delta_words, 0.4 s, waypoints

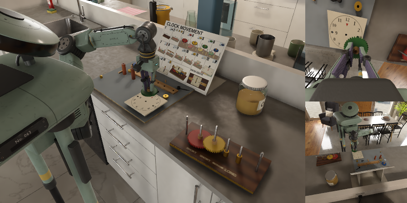R -41 572 874, -1 100 0, 81 1 -59, 17. Base. Camera 719, -3 60 80, 100 5 0

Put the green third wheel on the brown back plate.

R right 106 up 29 near 105 ccw 5 close 8 B500500500
